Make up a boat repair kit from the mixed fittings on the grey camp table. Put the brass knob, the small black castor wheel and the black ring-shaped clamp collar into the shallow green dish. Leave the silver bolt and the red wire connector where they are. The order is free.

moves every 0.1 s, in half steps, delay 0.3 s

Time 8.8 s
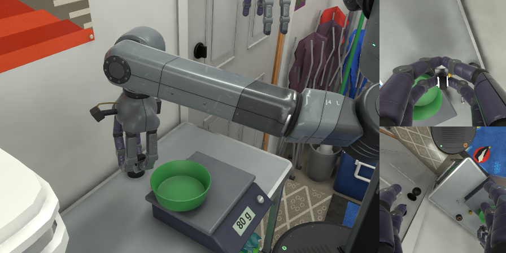C534 R551563478500600500517500402151t522413676i522587676m478587676r478413676e612486566 L474617396487599496448496585000t522505675i522491675m478483675r478517675e580573357

L590512487498482494500
L567512487501488496500
L546510492
L522508497
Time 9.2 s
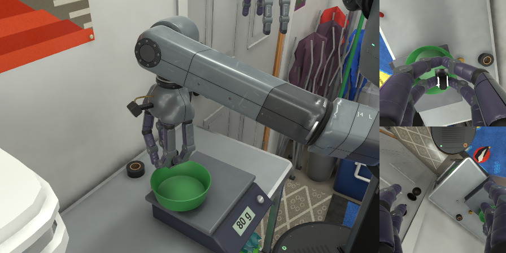C534 R551563478500600500517500402151t522413676i522587676m478587676r478413676e612486566 L492618394490599493437500578000t522505675i522491675m478483675r478517675e590577345

hold
hold
hold
hold
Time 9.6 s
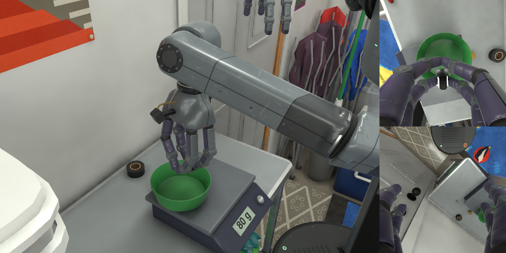C534 R551563477500600500517500402151t522413676i522587676m478587676r478413676e612486566 L498619392492599493435500576000t522505675i522491675m478483675r478517675e593579343

hold
L508498491
hold
hold
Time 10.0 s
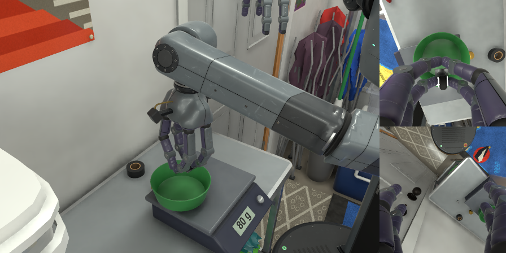C534 R550564479500600500517500402151t522413676i522587676m478587676r478413676e612486566 L497619393492599493436500576000t522505675i522491675m478483675r478517675e593579343

L505502496
hold
hold
L496526501e495514512
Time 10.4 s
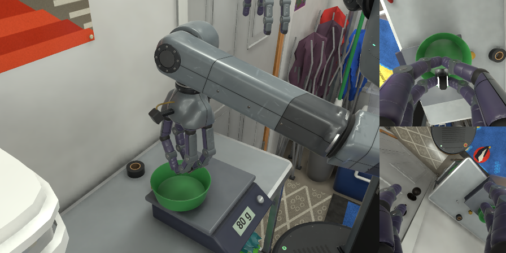C534 R551563477500600500517500402151t522413676i522587676m478587676r478413676e612486566 L498619392492599493436500576000t522505675i522491675m478483675r478517675e593579342

L494552500
L497558499
L501548496
L505534494
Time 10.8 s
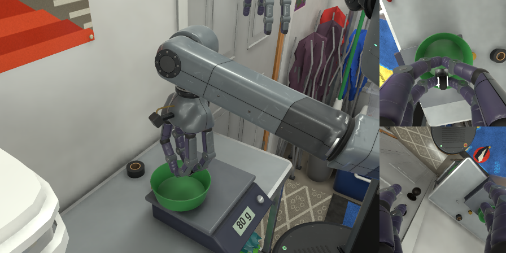C534 R551563478500600500517500402151t522413676i522587676m478587676r478413676e612486566 L497626392492599493436500577000t522505675i522491675m478483675r478517675e593581343

L507522496
L507512496t500495496i500511494m500513495r500488495
L505508496t500509499i500497498m500502498r500498499
Lt500517501i500487501m500494501r500505501
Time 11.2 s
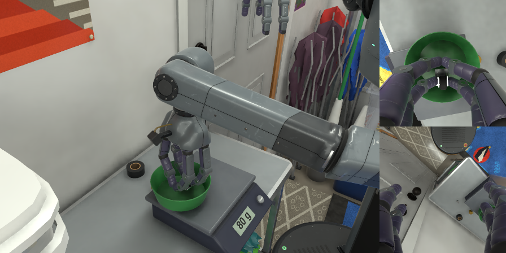C534 R551564478500600500517500402151t522413676i522587676m478587676r478413676e612486566 L497633392492599493436500576000t522505675i522491675m478483675r478517675e595584343

Lt500516501i500485501m500493500r500506501
Li500488502m500493501r500506501
Lt500504500m500497500
Lr500501500
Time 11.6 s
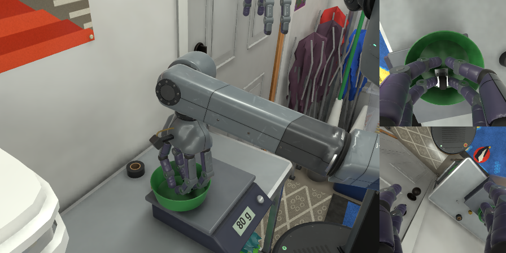C534 R551563477500600500517500402151t522413676i522587676m478587676r478413676e612486566 L497634392492599493436500576022t522521676i522480675m478478676r478522676e595584343

Li500499500
hold
L502502499
hold
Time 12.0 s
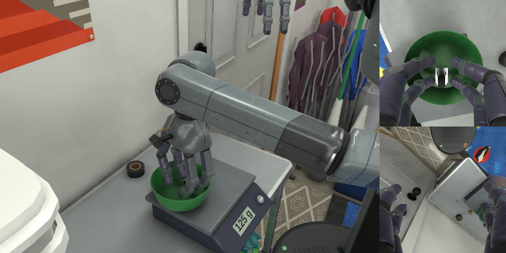C534 R551564478500600500517500402151t522413676i522587676m478587676r478413676e612486566 L497634392492599493436500576027t522523676i522477676m478476676r478524676e595584344

hold
hold
hold
L502470499
